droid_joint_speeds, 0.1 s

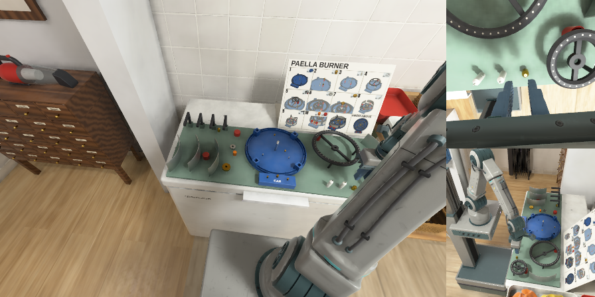R joints 31 19 -9 120 5 42 -44, 385 -263 92, 0 1 -100, 0 -100 -1, 21. Torso joints 505. Base. Camera -2 159 660, 62 8 -78, 13 -99 0

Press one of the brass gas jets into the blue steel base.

[0.07, 0.22, 0.03, 0.03, 0.07, -0.24, -0.10, 0.81, 0.000, 0.000, 0.000, 0.00]
